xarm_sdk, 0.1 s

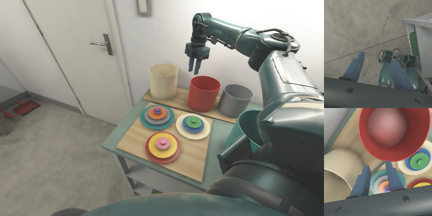R 517 -535 224, 0 0 -100, -100 3 0, 30. L 419 271 283, 0 0 -100, 0 -100 0, 50. Base. Head -35 42. Camera 99 -47 529, 61 -43 -67, -57 -82 0
right.set_servo_cartesian([517.1, -535.0, 224.3, -180.0, -0.2, -92.0])
right.set_gripper_position(231)
left.set_servo_cartesian([419.3, 271.2, 282.8, 179.9, 0.1, 0.0])
left.set_gripper_position(390)
base.move(0.0, 0.0, 0.0)
head.move(-34.9, 42.0)

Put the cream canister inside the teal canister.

right.set_servo_cartesian([516.2, -536.1, 224.4, -179.9, -0.1, -91.8])
left.set_servo_cartesian([418.2, 270.8, 283.4, 180.0, 0.0, 0.0])
base.move(25.7, 16.3, 2.5)
